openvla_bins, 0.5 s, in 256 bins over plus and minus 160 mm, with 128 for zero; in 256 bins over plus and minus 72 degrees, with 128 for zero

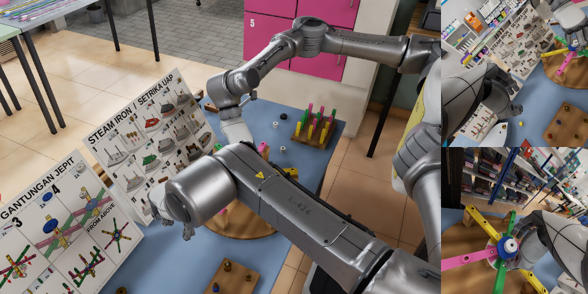R 67 56 978, 2 75 66, 35 61 -71, 59, tips 12 11 134, 25 87 135, 6 87 135, -11 43 69. L -79 154 679, 2 75 66, 61 51 -61, 32, tips 15 -27 134, 25 -75 135, 7 -75 135, -11 -44 71. Base. Camera 804, -2 -76 -66

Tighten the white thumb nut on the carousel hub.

128 126 126 128 128 128 145 128 130 128 128 128 128 128 128 128 128 128 129 128 128 128 128 128 128 79 128 128 128 128 128 128 128 128 128 128 128 128 128 128 128
